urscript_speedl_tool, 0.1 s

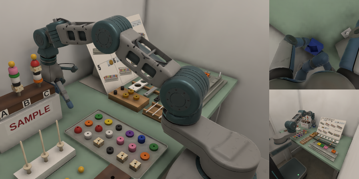R -331 551 841, -12 99 9, -61 0 -79, 36, tips 0 -28 158, 129 0 133, 0 27 159, 23 0 99. Base. Camera 1434, 2 52 85, 100 -4 0

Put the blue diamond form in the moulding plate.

speedl(in_tool([0.005, -0.046, -0.041, 0.00, 0.00, 0.00]), a=5)
rq_move(221)
set_thumb([0.000, 0.000, 0.000])
set_index([0.000, 0.000, 0.000])
set_middle([0.000, 0.000, 0.000])
set_ring([0.000, 0.000, 0.000])
set_base([0.000, 0.000, 0.00])
